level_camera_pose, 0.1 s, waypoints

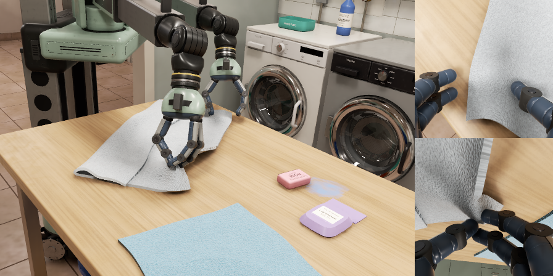R -40 398 746, -5 90 -44, 96 -7 -26, 0, tips 0 -15 143, 12 5 144, -12 -7 143. L 72 423 1116, 3 88 -48, -100 7 6, 61, tips 0 39 146, 12 -39 147, -12 -38 147. Camera 452, 2 42 91, 100 -5 0
R490600436495590456596493474000t500500500i500500500m500500500 L518606529503588452400507506061t500500500i500500500m500500500

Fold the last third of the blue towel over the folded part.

R490600437495590457596493474000t500501499i500499499m500499499 L518608529503588452400507506061
